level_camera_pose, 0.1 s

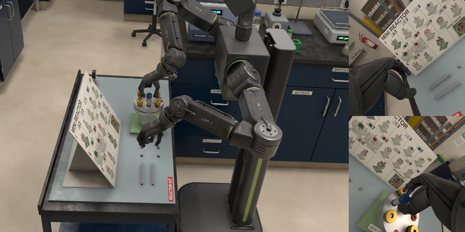R -28 943 1492, 0 100 0, -100 0 -4, 30, tips 12 18 105, 20 61 106, 6 61 106, -9 34 54, -18 33 48. L -9 940 1163, 0 100 0, 100 0 4, 33, tips 12 -17 104, 20 -62 106, 5 -62 105, -8 -34 55, -18 -33 50. Base. Camera 1146, 5 57 82, 100 -8 0
R493736623500600500400500496030t500500500i500500500m500500500r500500500l500500500 L498735541500600500600500504033t500500500i500500500m500500500r500500500l500500500 B500500500

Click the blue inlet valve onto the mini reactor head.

R493735623500600500400500496031t500501500r500500501l500500501 L498735541500600500600500504032
